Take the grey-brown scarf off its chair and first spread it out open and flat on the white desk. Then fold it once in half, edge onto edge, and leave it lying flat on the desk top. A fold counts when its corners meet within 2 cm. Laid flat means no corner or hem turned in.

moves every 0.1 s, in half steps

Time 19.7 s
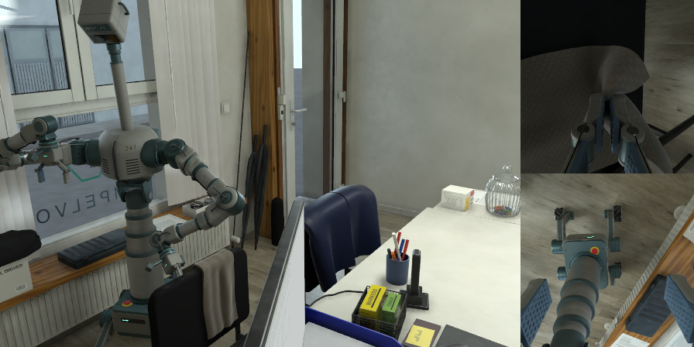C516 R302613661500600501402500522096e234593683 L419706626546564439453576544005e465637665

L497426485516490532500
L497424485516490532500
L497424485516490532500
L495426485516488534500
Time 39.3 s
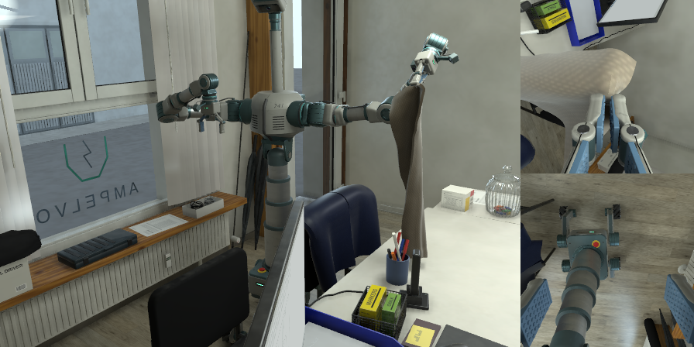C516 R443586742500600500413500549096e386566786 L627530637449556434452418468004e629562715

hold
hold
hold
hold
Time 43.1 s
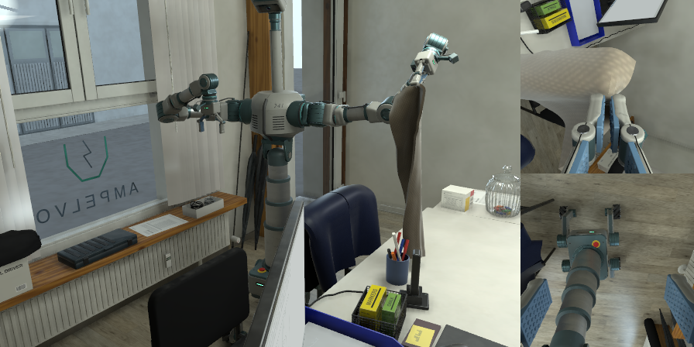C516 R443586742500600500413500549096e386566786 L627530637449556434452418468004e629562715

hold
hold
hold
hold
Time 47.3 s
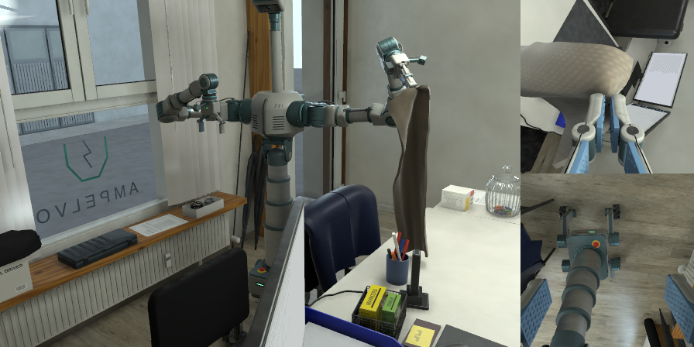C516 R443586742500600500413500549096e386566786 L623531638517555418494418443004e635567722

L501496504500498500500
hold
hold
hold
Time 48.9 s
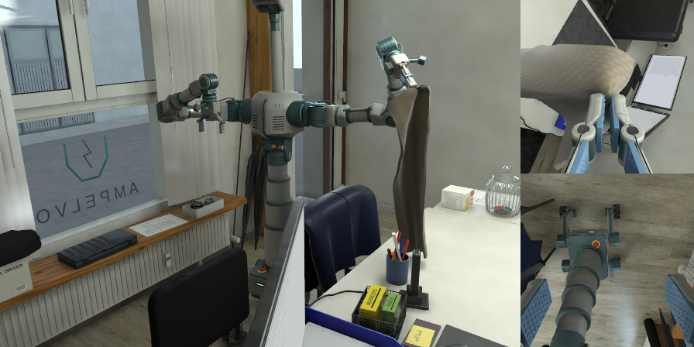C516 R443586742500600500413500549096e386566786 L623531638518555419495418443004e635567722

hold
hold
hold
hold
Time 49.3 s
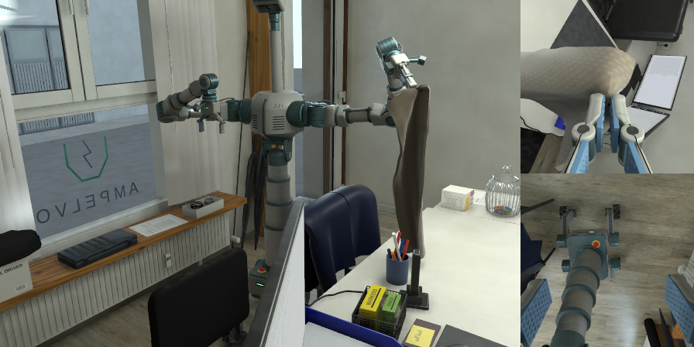C516 R443586742500600500413500549096e386566786 L623531638518555419495418443004e635567722

hold
hold
hold
hold
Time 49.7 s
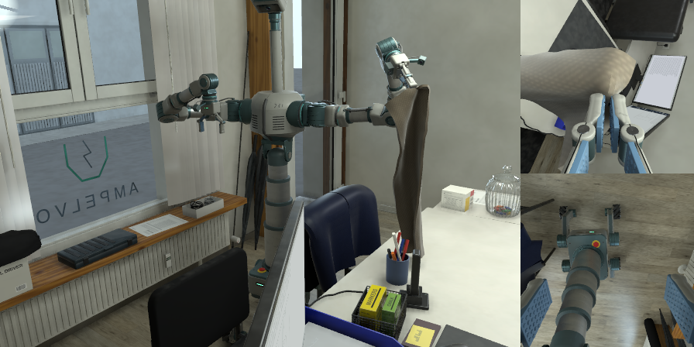C516 R443586742500600500413500549096e386566786 L623531638518555419495418443004e635567722

hold
hold
hold
hold
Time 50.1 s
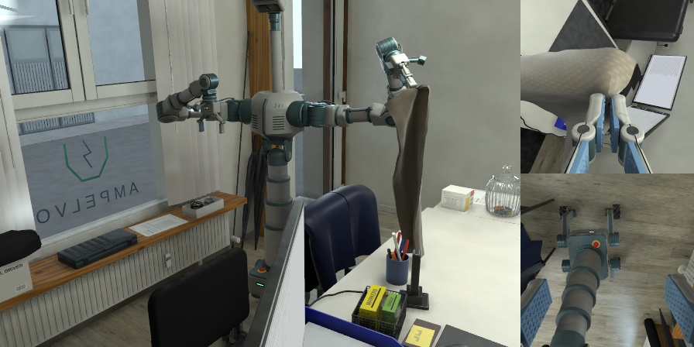C516 R443586742500600500413500549096e386566786 L623531638518555419495418443004e635567722

hold
hold
hold
hold
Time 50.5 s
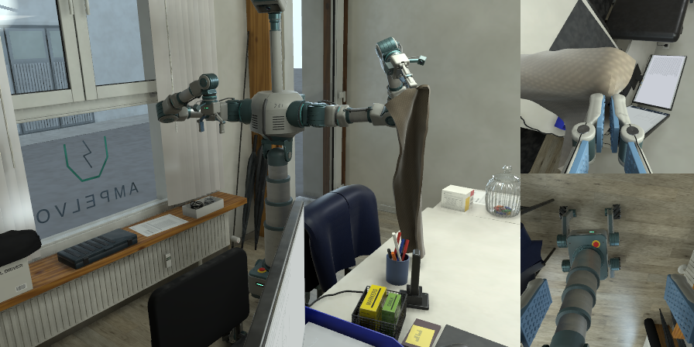C516 R443586742500600500413500549096e386566786 L623531638518555419495418443004e635567722

hold
hold
hold
hold
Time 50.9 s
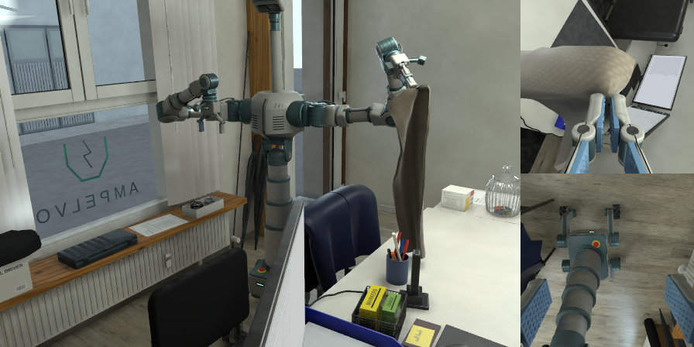C516 R443586742500600500413500549096e386566786 L623531638518555419495418443004e635567722

hold
hold
hold
hold
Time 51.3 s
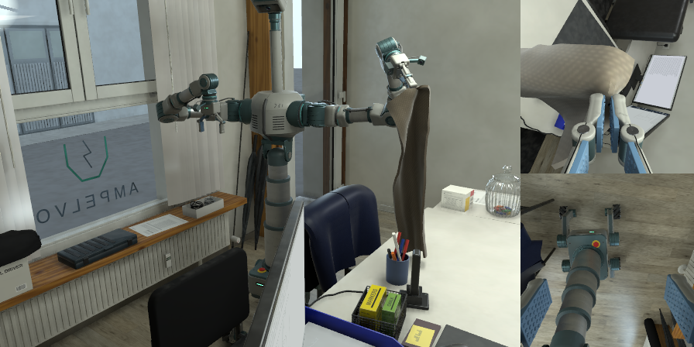C516 R443586742500600500413500549096e386566786 L623531638518555419495418443004e635567722

hold
hold
hold
hold
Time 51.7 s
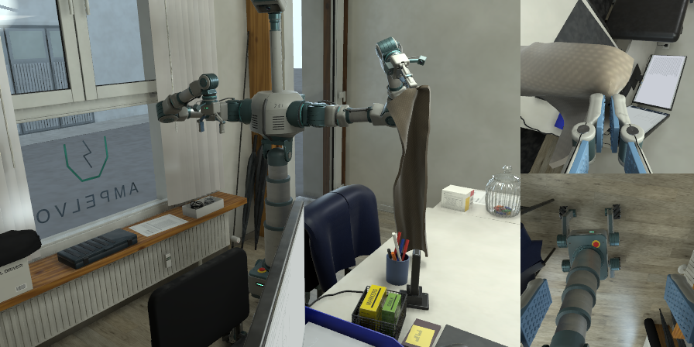C516 R443586742500600500413500549096e386566786 L623531638518555419495418443004e635567722

hold
hold
hold
hold
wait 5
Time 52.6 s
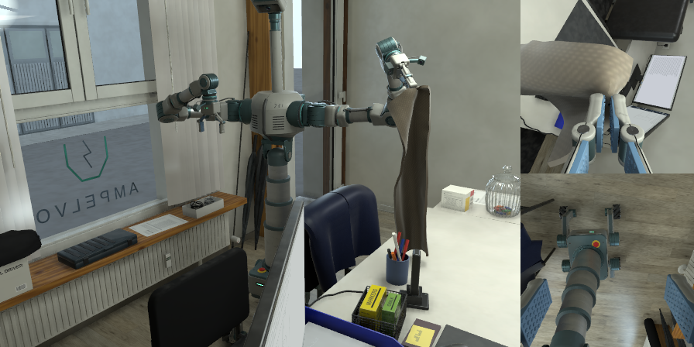C516 R443586742500600500413500549096e386566786 L623531638518555419495418443004e635567722

hold
hold
hold
hold
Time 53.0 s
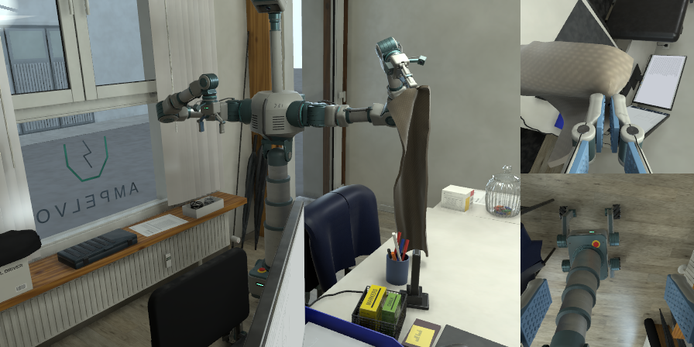C516 R443586742500600500413500549096e386566786 L623531638518555419495418443004e635567722

hold
hold
hold
hold
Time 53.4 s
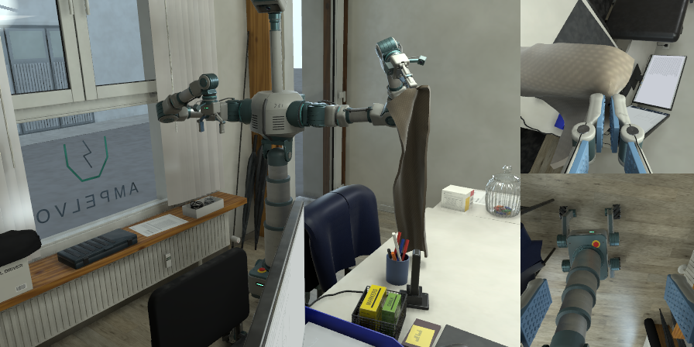C516 R443586742500600500413500549096e386566786 L623531638518555419495418443004e635567722

hold
hold
hold
hold
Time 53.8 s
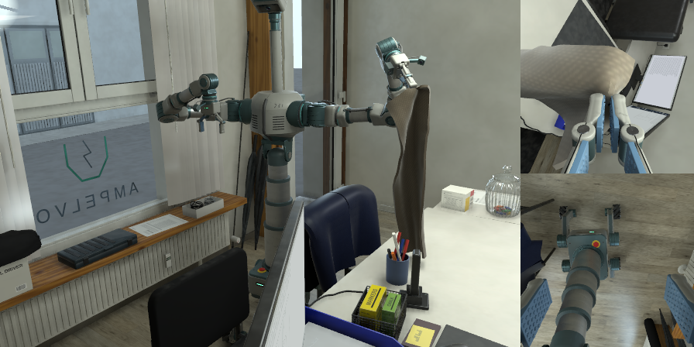C516 R443586742500600500413500549096e386566786 L623531638518555419495418443004e635567722

hold
hold
hold
hold
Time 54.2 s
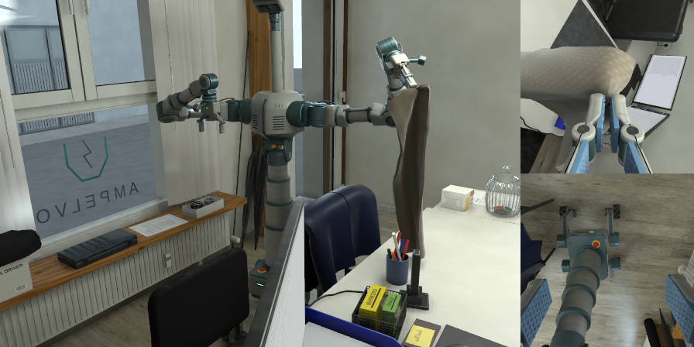C516 R443586742500600500413500549096e386566786 L623531638518555419495418443004e635567722

hold
hold
hold
hold
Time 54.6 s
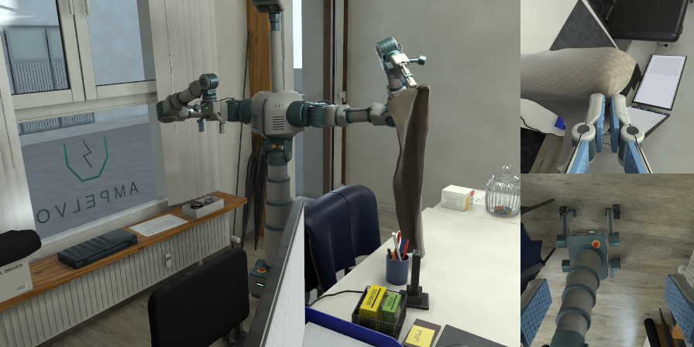C516 R443586742500600500413500549096e386566786 L623531638518555419495418443004e635567722

hold
hold
hold
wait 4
L489498496500498500500
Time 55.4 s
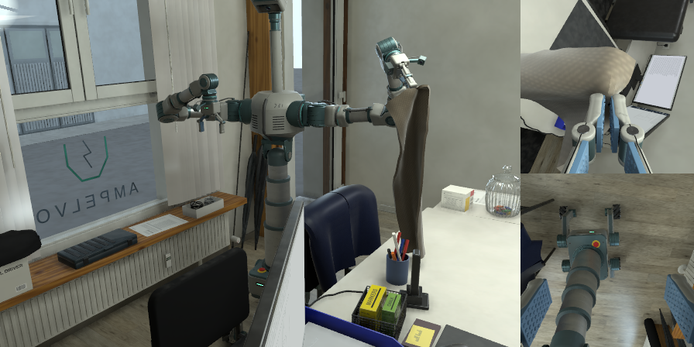C516 R443586742500600500413500549096e386566786 L623531638518555419495418443004e635567722

L480500488500496500500
L476502485
L474502485500496498500
L476502487
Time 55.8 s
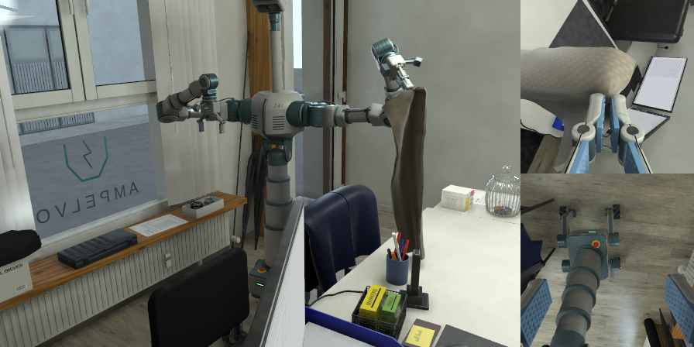C516 R443586742500600500413500549096e386566786 L619533634520556419496418443004e632567718

L476502487500496500500
L478502488498496500500
L478504486498496500500e489496492
L483508491500496500500
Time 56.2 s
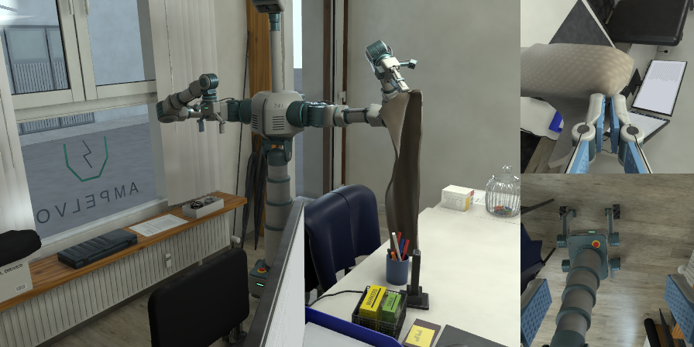C516 R443586742500600500413500549096e386566786 L614534630523555420497418443004e629567715

L490514498
L497518506
L506518513
L516518525502502500500
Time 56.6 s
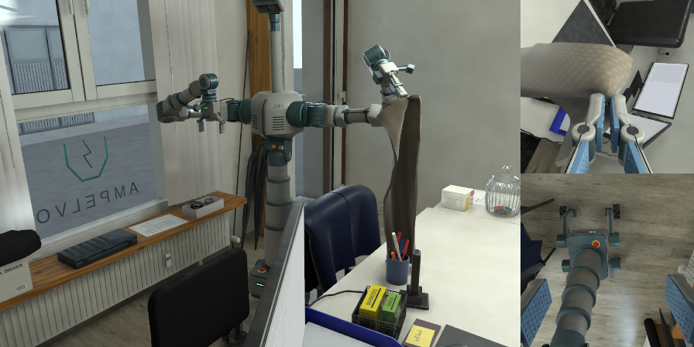C516 R443586742500600500413500549096e386566786 L613538630524555420498418443004e631567718

L524518535504502501500
L527516540504502501500
L529514540504502501500
L529516538506502501500
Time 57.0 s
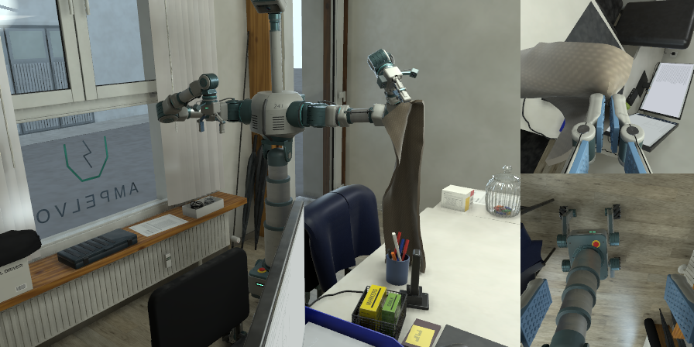C516 R443585742500600500413500549096e386566786 L619543637522557421497420441004e638569727

L529518540506502499500
L536522547508502500500
L542528559510504500500
L547532564510506500500
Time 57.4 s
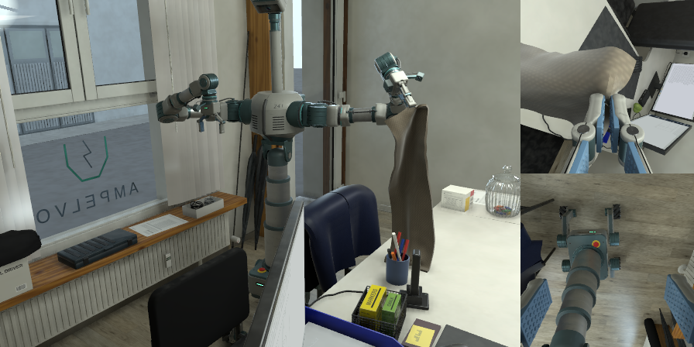C516 R443586742500600500413500549096e386566786 L627549647521562424496423436004e644570740

L549532564510506500500
L549534564512504500500
L547536562512504500500
L548538560513506498500e510520565
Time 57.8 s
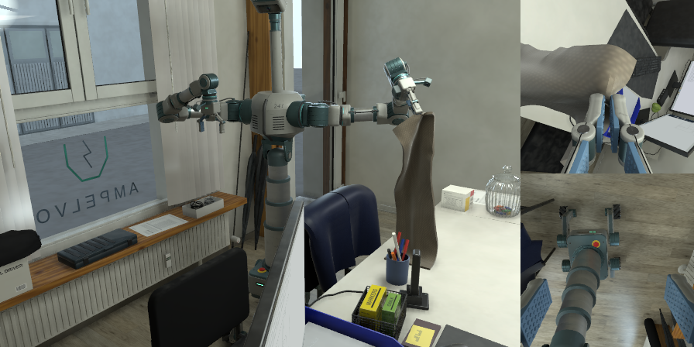C516 R443585742500600500413500549096e386566786 L638558660519567428493428431004e648572757

L547540562513506498500e507522562
L546542560513506498500e503520558
L546544560513506498500
L544544559510506500500
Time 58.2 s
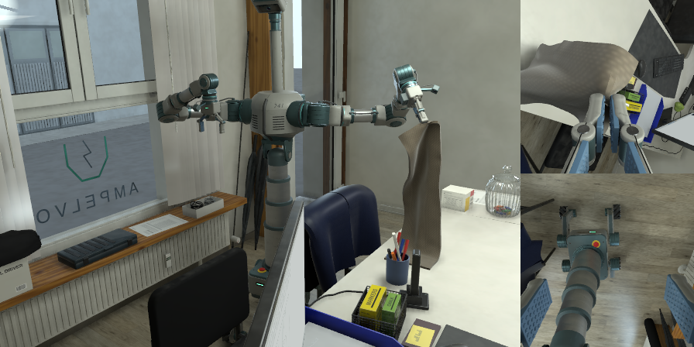C516 R443586742500600500413500549096e386566786 L648568672516573434488435425004e649577771

L544544559511506498500
L544544559511506498500
L544544559511506498500
L542548557510506500500e490526543
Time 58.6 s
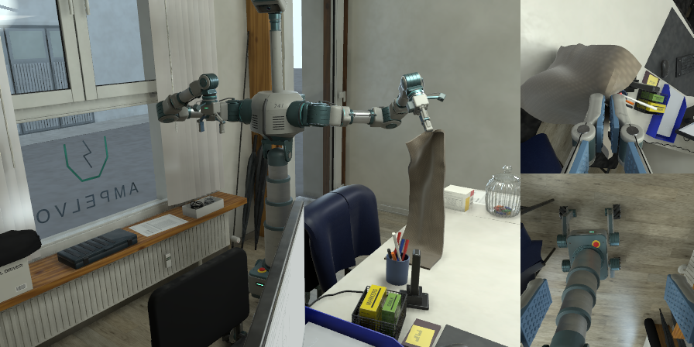C516 R443586742500600500413500549096e386566786 L658578685514577438484440421004e647582784

L543552555510506500500e488530541
L541554553509506498500
L541554553507506497500
L539554552506506499500
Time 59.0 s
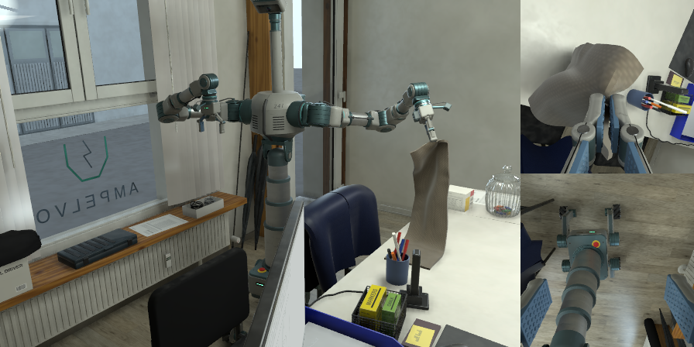C516 R443586742500600500413500549096e386566786 L668591696512581442479445419004e644588794

L539554552506506499500e483540525
L539556552507508497500e482558511
L537556550507508497500e479580490
L538556548507506497500e474602463
